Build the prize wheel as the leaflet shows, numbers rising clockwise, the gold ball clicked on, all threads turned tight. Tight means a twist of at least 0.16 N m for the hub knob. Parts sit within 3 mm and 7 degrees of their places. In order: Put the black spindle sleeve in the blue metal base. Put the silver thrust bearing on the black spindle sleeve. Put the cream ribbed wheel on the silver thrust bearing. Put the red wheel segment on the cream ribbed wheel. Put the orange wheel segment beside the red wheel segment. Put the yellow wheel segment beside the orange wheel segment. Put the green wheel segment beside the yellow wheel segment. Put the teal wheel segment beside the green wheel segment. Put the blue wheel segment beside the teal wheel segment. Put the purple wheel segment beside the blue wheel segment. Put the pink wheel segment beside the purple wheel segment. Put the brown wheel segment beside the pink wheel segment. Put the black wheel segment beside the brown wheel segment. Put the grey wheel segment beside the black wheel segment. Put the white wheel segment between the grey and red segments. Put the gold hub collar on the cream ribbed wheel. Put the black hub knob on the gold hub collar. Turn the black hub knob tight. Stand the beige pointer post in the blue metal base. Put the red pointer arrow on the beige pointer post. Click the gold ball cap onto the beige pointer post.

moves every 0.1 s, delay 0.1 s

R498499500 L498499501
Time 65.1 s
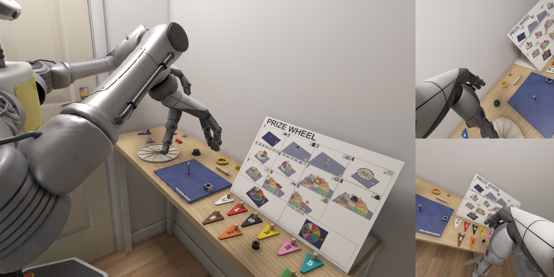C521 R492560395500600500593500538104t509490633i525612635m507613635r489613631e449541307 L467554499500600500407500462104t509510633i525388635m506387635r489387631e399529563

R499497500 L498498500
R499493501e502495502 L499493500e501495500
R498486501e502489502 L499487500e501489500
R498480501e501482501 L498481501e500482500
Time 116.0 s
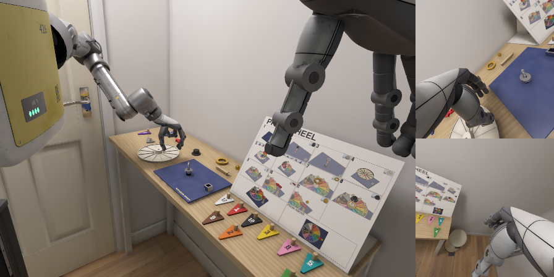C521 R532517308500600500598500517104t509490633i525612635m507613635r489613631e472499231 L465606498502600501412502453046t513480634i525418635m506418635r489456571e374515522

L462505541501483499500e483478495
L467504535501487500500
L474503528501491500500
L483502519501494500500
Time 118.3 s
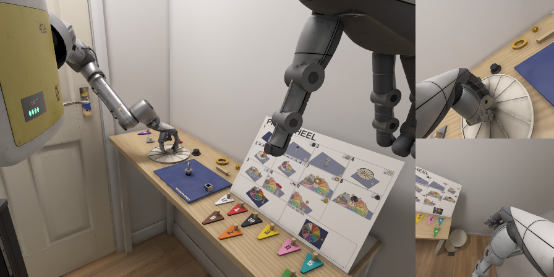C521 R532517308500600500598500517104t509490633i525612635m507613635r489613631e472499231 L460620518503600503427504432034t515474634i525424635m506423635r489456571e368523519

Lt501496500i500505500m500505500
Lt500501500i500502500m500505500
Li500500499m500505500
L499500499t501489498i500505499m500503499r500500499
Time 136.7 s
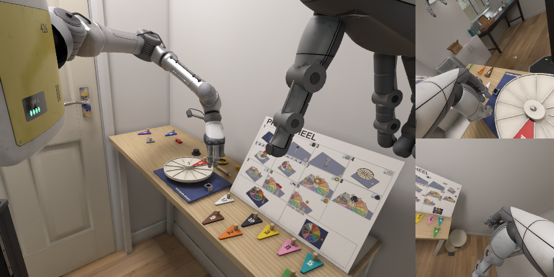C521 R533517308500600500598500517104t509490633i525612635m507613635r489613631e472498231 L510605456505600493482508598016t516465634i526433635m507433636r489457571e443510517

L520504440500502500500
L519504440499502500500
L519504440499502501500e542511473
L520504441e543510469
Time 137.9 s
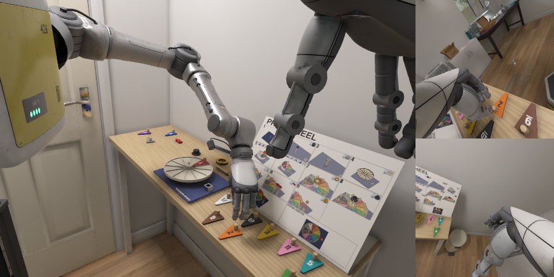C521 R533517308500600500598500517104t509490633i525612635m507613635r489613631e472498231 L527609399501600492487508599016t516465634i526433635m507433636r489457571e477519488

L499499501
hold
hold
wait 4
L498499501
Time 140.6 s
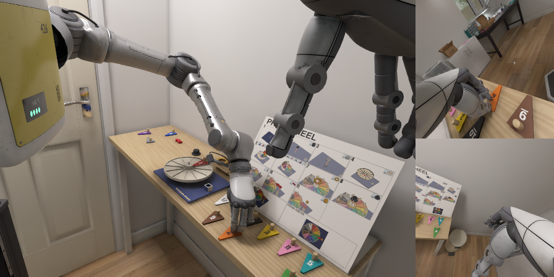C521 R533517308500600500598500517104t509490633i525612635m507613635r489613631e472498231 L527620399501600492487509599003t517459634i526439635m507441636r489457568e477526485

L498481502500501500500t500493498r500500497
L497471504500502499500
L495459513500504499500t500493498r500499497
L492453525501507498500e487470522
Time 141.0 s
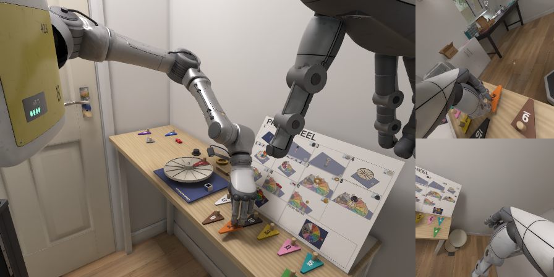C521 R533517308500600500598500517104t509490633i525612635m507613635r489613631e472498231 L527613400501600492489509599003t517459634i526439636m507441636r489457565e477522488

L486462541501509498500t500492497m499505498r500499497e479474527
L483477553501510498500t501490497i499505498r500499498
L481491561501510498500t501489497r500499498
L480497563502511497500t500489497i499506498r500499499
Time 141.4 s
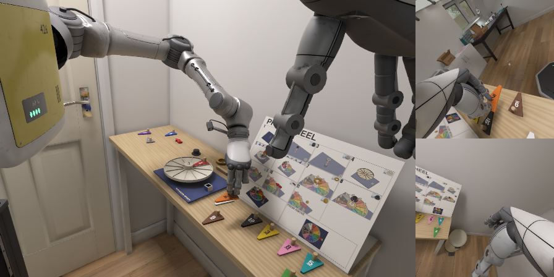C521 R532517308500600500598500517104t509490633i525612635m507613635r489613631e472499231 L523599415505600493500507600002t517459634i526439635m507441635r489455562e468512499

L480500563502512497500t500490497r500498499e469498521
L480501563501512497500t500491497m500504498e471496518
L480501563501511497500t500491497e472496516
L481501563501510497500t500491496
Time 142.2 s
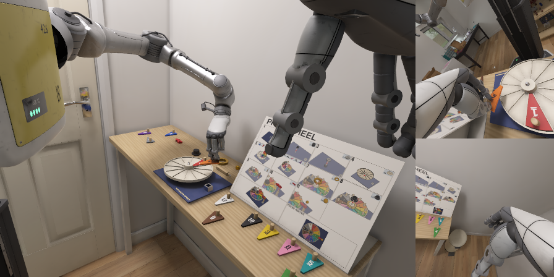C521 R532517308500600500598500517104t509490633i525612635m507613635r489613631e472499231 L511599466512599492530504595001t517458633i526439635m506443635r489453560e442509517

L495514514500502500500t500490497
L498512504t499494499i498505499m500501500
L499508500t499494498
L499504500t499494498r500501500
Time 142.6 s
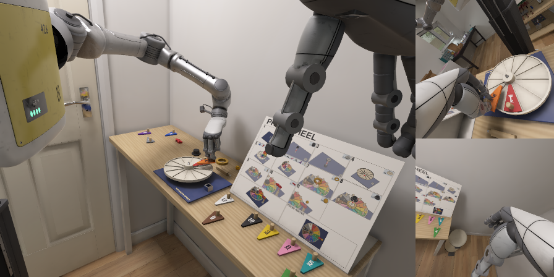C521 R533517308500600500598500517104t509490633i525612635m507613635r489613631e472499231 L509604475513599491533504594001t517458634i526439636m506443635r489453560e441512517

Lt499494498
Lt499494498
Lt499494498
Lt499494498
Lt499494498
Lt499494498m500501499
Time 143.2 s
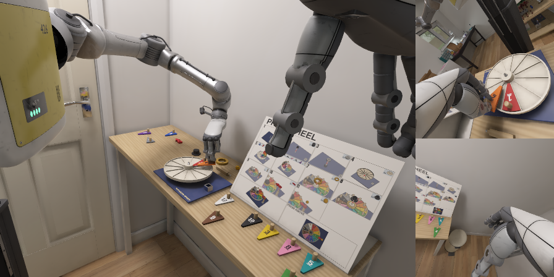C521 R533517308500600500598500517104t509490633i525612635m507613635r489613631e472499231 L509606475513599492533503594002t517459634i526439636m506443635r489454560e441512517

Lt499494498
Lt498494498
Lt498494498i499506498
Lt498494498
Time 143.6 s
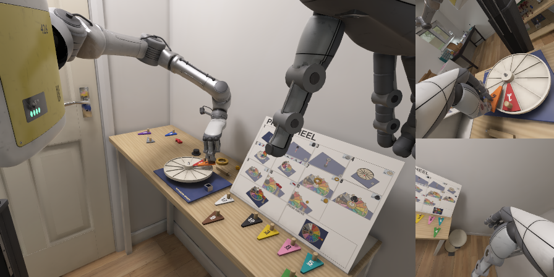C521 R533517308500600500598500517104t509490633i525612635m507613635r489613631e472499231 L509606475513599492533503594002t517459634i526439636m506442635r489454560e441512517

Lt498494498
Lt498494498
Lt498494498
Lt498494498
Lt498494498m501500500
Lt498494498
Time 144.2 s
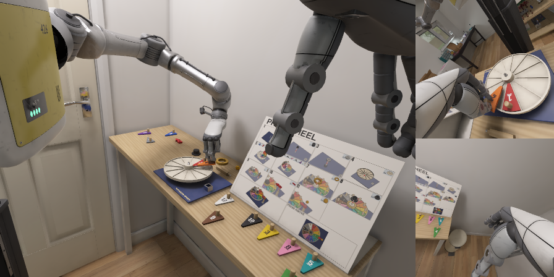C521 R533517308500600500598500517104t509490633i525612635m507613635r489613631e472499231 L509606475513599492533503594002t517459634i526439636m506442635r489454560e441512517

L499502500500499500500t498494498
L499506501501497500500t498494498
L498508501t497494498
L497507500t497494498
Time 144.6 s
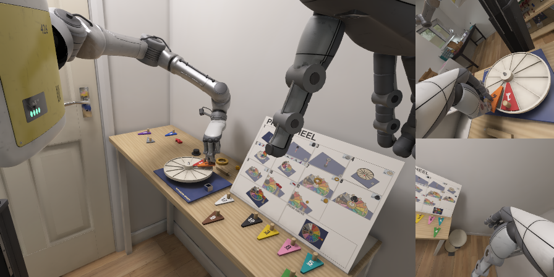C521 R533517308500600500598500517104t509490633i525612635m507613635r489613631e472499231 L509607475513599493531503595002t517459634i526439636m507442635r489454560e441513517

L494504499t497494498
L491502498t497494498
L490501498500500501500t497494498
L492501498499500502500t497494498
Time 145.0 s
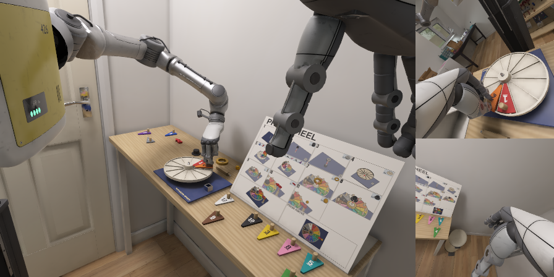C521 R532517308500600500598500517104t509490633i525612635m507613635r489613631e472499231 L506609475512599493531503595002t517459634i526439636m507442635r489454560e440514518

L497502499498500506500t497494498
L503505501497500511500t497494498
L504505501498500511500t499496499i499502499
L502503500499500506500t500499500i500499500
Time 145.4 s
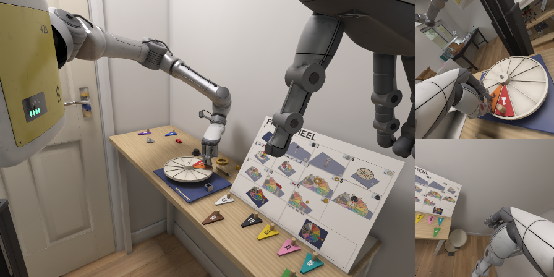C521 R532517308500600500598500517104t509490633i525612635m507613635r489613631e472499231 L506611475502600490530509595002t517459634i526440636m507442635r489454560e443516516

Lt500501500m500499500
hold
Lt500501500i500499500m500498500
Lt500501500m500498500
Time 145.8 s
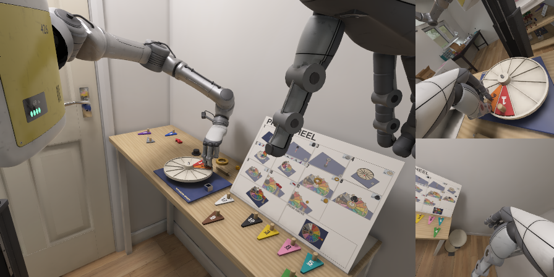C521 R532517308500600500598500517104t509490633i525612635m507613635r489613631e472499231 L506611475499600490530510595005t517461634i526438636m507441635r489454560e446518514

Lt499505500i500494500m500494500r500500501
Lt499506500i500495500m500491500r500502505
Li499497500m500493500r500501506
Lm500497500r500501506
L499497500t500501500r500501506
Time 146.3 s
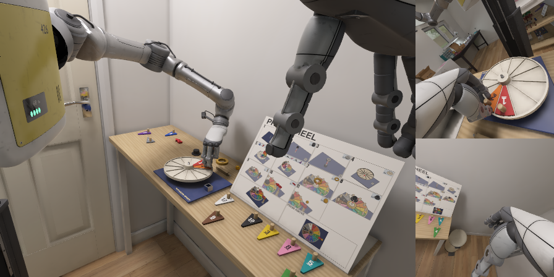C521 R533517308500600500598500517104t509490633i525612635m507613635r489613631e472499231 L506611475499600490530510595018t516466634i526433636m507433635r489455564e446518514

L499493500t500499500m500501500e505495499
L500488499r500501503
L501482496
L505481485500498500500r500500501
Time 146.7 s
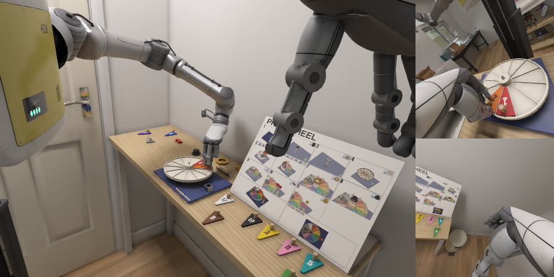C521 R533517308500600500598500517104t509490633i525612635m507613635r489613631e472498231 L507609475499600490530510595017t516466634i525433636m507433635r489456570e446515514

L513485468500495500500
L520493454500493501500e521501490
L524500446500491501500e527504486
L527503443500489500500
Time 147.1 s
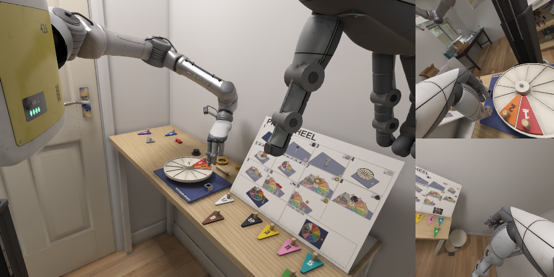C521 R532517308500600500598500517104t509490633i525612635m507613635r489613631e472498231 L512603460498600491522509597017t516466634i525433636m507433635r489456571e452514511

L528504443500487499500
L531504446500486499500
L533505448500486499500e534507475
L536504449500486499500e537505471
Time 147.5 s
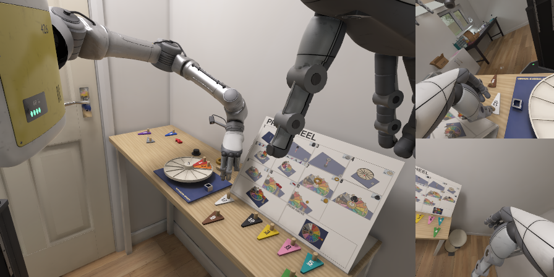C521 R533517308500600500598500517104t509490633i525612635m507613635r489613631e472498231 L522605439499600491507509599017t516466634i525433636m507433635r489456571e460517505

L539504451500486499500e537504468
L541505453500487499500e535507465
L543505456500488499500e535508461
L539504460500490499500e531508461
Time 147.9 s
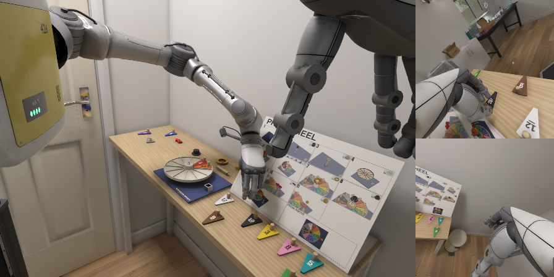C521 R533517308500600500598500517104t509490633i525612635m507613635r489613631e472498231 L540608415501600492486508599017t516466634i525433636m507433635r489456571e478519488

L533503467500492499500e526508464
L524502476500495499500e519507471
L514502486500497499500
L507500494
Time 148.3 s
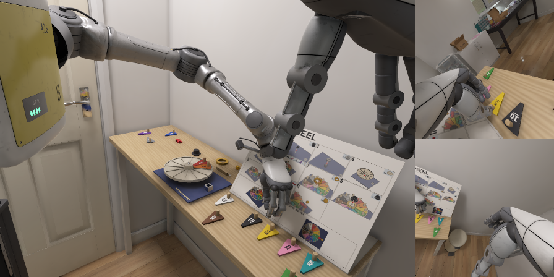C521 R533517308500600500598500517104t509490633i525612635m507613635r489613631e472498231 L551609403501600492477508597017t516466634i525433636m507433635r489456571e484520477

hold
hold
hold
hold
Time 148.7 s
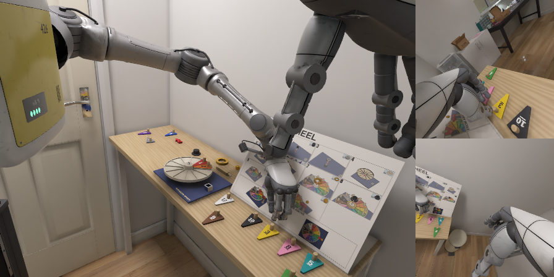C521 R533517308500600500598500517104t509490633i525612635m507613635r489613631e472498231 L553610401502600492475508597017t516466634i525433636m507433635r489456571e486521475

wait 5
L498499501
hold
hold
hold
L498507501
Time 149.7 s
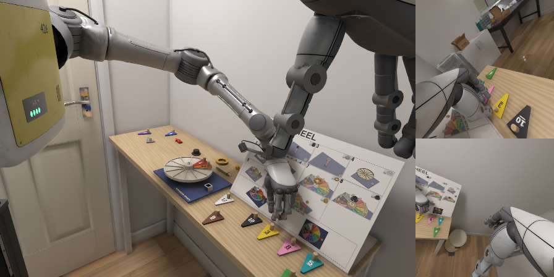C521 R533517308500600500598500517104t509490633i525612635m507613635r489613631e472498231 L553610401502600492475508597017t516466634i525433636m507433635r489456571e485521475

L498515501
L499521500
L499521500t500498500i500503499m500501500
L498516500500500499500t501495500i500506499m500504500
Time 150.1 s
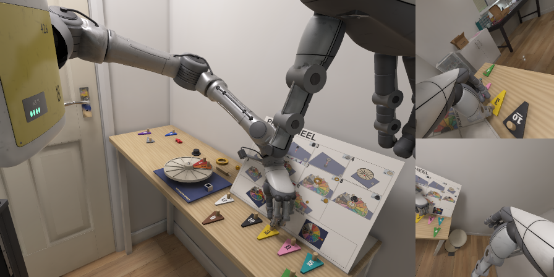C521 R533517308500600500598500517104t509490633i525612635m507613635r489613631e472498231 L553616401502600492475508597017t516466634i525433636m507433635r489456571e485525474

L498510501i500506500m500504500
L499504501t501496500m500505500
Lt501496500i500504500m500505500
Lt501496500i500506500m500505500
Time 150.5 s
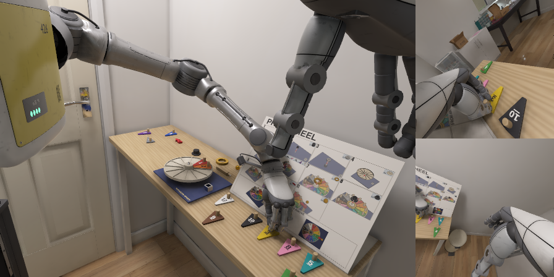C521 R533517308500600500598500517104t509490633i525612635m507613635r489613631e472498231 L553621401502600492476509597007t517461634i525439636m507438635r489456571e484530472

Lt500499500i500501500m500501500
Lt500495498i499502499m499502499r500500499
Lt501490496i499503497m499504497r500500497
Lt501488496i499505498m499505497
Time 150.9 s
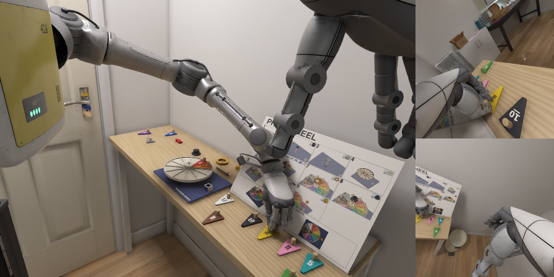C521 R533517308500600500598500517104t509490633i525612635m507613635r489613631e472498231 L553621401502600492476508597004t517460634i525440635m506439635r489456570e484530472

L498495500t501492497i499504498m500504498r500500497
L498490500t500494498r500500497
L498480501500502500500t500494499r500500497e502487503
L497470503500505499500t500494498m500503499r500500497e501482507
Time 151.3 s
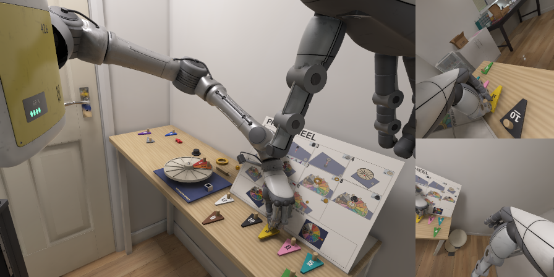C521 R533517308500600500598500517104t509490633i525612635m507613635r489613631e472498231 L553618401502600492476508597003t517459634i525440635m506440635r489456567e484529473

L491458511501509498500t500492498r500499497e497476516
L483453519501514498500t500491497i499505499m500504498r500499497e491475523
L473461533501518498500t500490497m500505498r500499497e484481529
L465475543501522497500t500490497i499506498e477490532
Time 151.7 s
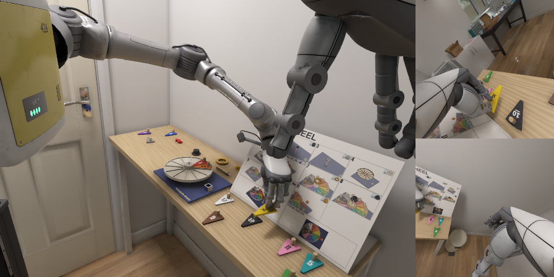C521 R533517308500600500598500517104t509490633i525612635m507613635r489613631e472498231 L548600409505600493495507600003t517459634i525440636m507440635r489455562e481516484

L460489549501524497500t500490497r500499498e475498530
L459496551501525497500t500490497e474501527
L458500552501525497500t500490497r500498499e472502526
L458500552501526497500t500490497e472499524
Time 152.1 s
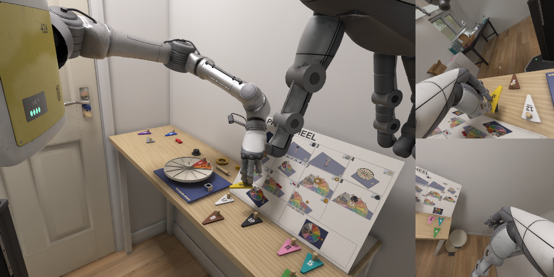C521 R533517308500600500598500517104t509490633i525612635m507613635r489613631e472498231 L532597430508599492529505595002t517459634i526441635m507440635r489454560e469515498

L458500551500525497500t500490497e474499521
L458501552500524497500t500490496e474495520
L458503551500521497500t500490496
L460505549500518498500t500490497
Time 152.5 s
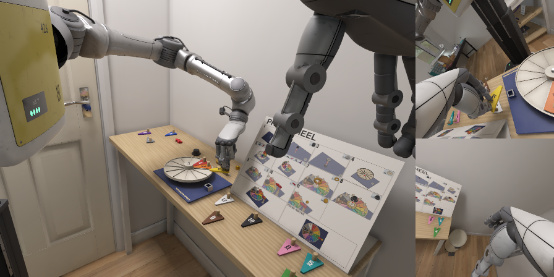C521 R533517308500600500598500517104t509490633i525612635m507613635r489613631e472498231 L519598449511599489557503582002t517459634i526441635m507440635r489453560e461513506

L469509538500513499500t500490497
L480514525500508500500t500490497
L490515512t500490497
L496512504t499494498i499504499m500503498
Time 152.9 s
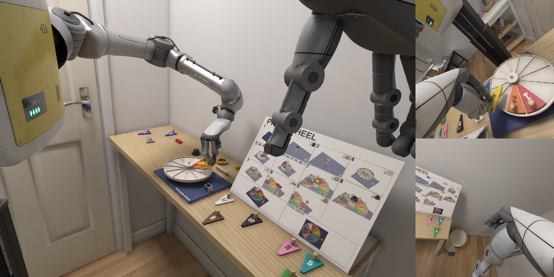C521 R532517308500600500598500517104t509490633i525612635m507613635r489613631e472498231 L508602464511598486569502572002t517459634i526441635m507440635r489453560e451513512

L498508500t499494498
L499504500t499494498
L499501500t499493498
Lt499493498m500503499
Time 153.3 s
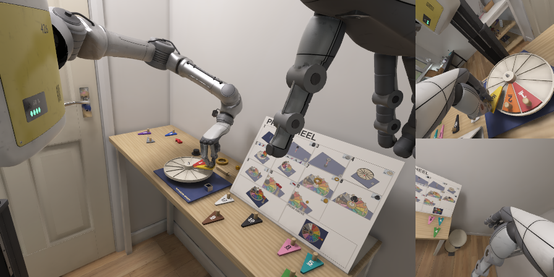C521 R533517308500600500598500517104t509490633i525612635m507613635r489613631e472498231 L508605464510599487569503572003t517459634i526441636m507440635r489453560e451515512

Lt499493498
Lt499493498r500501501
Lt499493498
Lt499493498
Lt499493498
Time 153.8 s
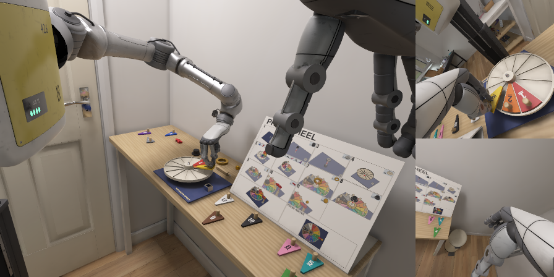C521 R533517308500600500598500517104t509490633i525612635m507613635r489613631e472498231 L508605464510599487569502572003t517459634i526441636m507439635r489454561e451515512

Lt499493498
Lt499493498
Lt499493498
Lt499493498
Lt499493498
Lt499493498
Lt499493498
Lt499493498
Lt499493497
L499502499501501500500t499493497
L499507499503501500500t499493498e507501496
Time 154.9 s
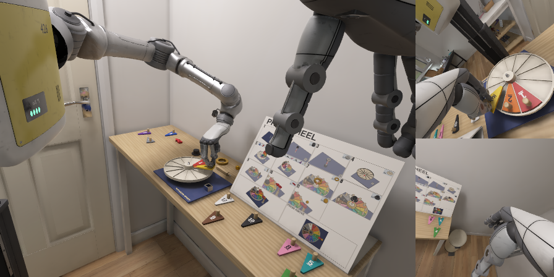C521 R533517308500600500598500517104t509490633i525612635m507613635r489613631e472498231 L508605464510599487569502572003t517459634i526441636m507439635r489454561e451515512

L499510499503501500500t499494498
L498508500t499493498
L495506501t499493498
L491502502t499493498
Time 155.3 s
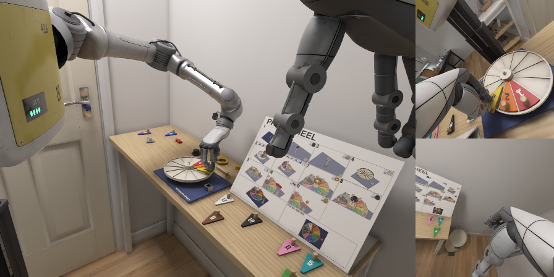C521 R533517308500600500598500517104t509490633i525612635m507613635r489613631e472498231 L508609464510599490570500571003t517459634i526441636m507439635r489454561e453516510

L490500502501500500500t499493498
L492500502501500502500t499493498
L496502500502501506500t498493498
L502505497503503511500t498493498
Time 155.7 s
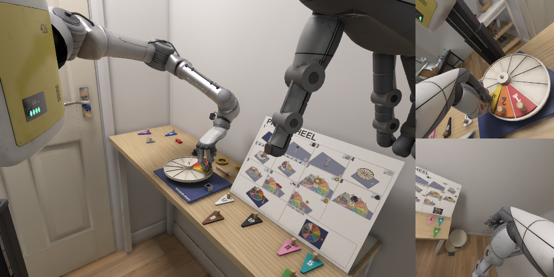C521 R532517308500600500598500517104t509490633i525612635m507613635r489613631e472498231 L505610465506599491570502571003t517460634i526441635m507440635r489454561e452517511

L504505496503504511500t499496499i499502500m500501500
L503503497t500499500i500499500m500499500
Lt500501500
L498499501501500500500i500499500m500499500
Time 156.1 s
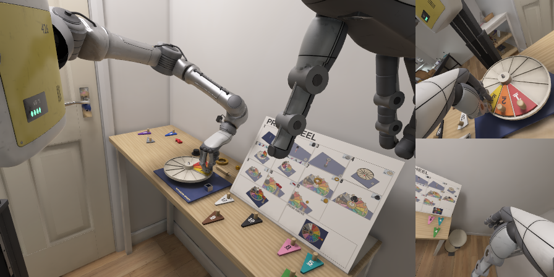C521 R533517308500600500598500517104t509490633i525612635m507613635r489613631e472498231 L506611464496600494572507569005t517460634i526440636m507439635r489454561e458519506

Lt500501500i500499500m500499500
Lt500501500i500498500m500498500
Lt499505500i500494500m500495500
Li500494500m500494500r500502505
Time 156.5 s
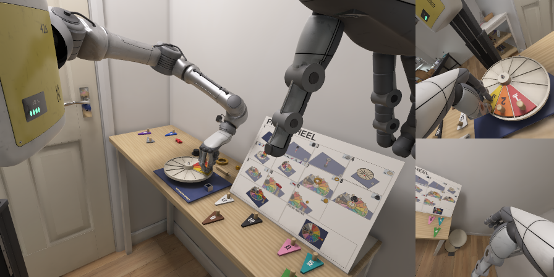C521 R533517308500600500598500517104t509490633i525612635m507613635r489613631e472498231 L506611464496600495573506569010t516462634i526437636m507436635r489454561e458519506

Lm500497500r500501506
L498498500r500501506
L499495500r500501505
L499490499r500501504
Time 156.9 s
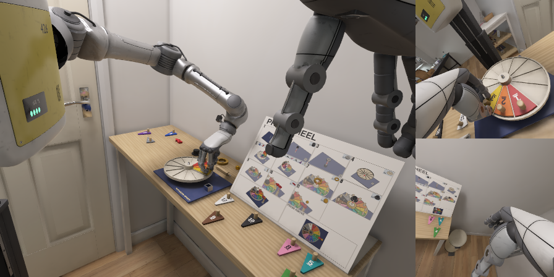C521 R532517308500600500598500517104t509490633i525612635m507613635r489613631e472498231 L506611464496600495573506569017t516466634i526433636m507433635r489456568e458519506

L501484496500499500500
L503480489500498500500e505489499
L511483470499494500500r500500501e513492493
L519490451499489500500
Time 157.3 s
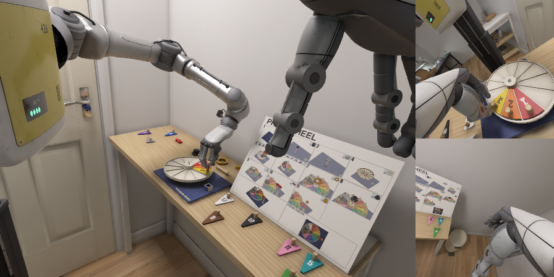C521 R532517308500600500598500517104t509490633i525612635m507613635r489613631e472498231 L507605461496600495571506570017t516466634i526433636m507433635r489456571e458516507

L524498439500484500500
L526502436500480500500e524512479
L526503436499478500500e524510478
L526503436499476500500e522510478
